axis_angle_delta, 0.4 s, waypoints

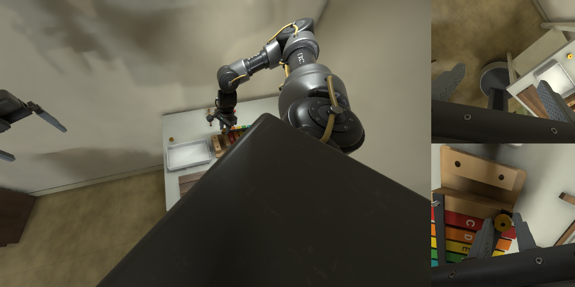R 374 -442 82, 0 0 -100, 99 -10 0, 31. L 589 102 372, 0 0 -100, 0 -100 0, 110. Base. Head -49 57. Camera 96 -52 687, 36 -41 -84, -75 -66 0

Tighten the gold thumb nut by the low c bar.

right position: 0.0 0.0 0.0; rotation: 0.01 0.01 1.00 34.3
left position: 0.0 0.0 0.1
base: 0.0 0.0 0.0
head: 0.1 0.0
